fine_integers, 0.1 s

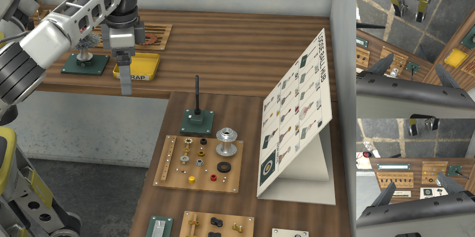R 369 -163 376, 0 0 -100, 0 100 0, 110. L 319 121 324, 0 0 -100, 0 100 0, 110. Base. Camera 417 -1236 1046, 4 80 -60, 100 -8 -3
36902,-16285,37609,25,31401,34,11000,31870,12059,32411,-4,31409,14,11000,0,0,0

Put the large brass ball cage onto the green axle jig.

36988,-16114,37620,29,31411,16,11000,31919,12193,32411,-4,31416,-4,11000,1029,45,898
